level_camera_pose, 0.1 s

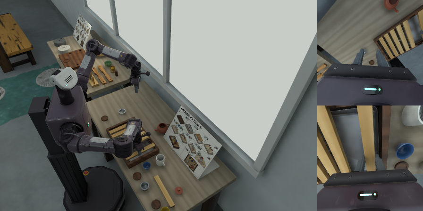R -153 1382 991, 1 100 -1, 53 -1 -85, 29. L -166 1126 1367, 0 100 0, -14 0 -99, 37. Base. Camera 1440, -1 69 73, 100 1 0
R462845498501600499553499415029 L458781592500600500486500401037 B500500500

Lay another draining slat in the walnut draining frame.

R462846498497600504553505415000
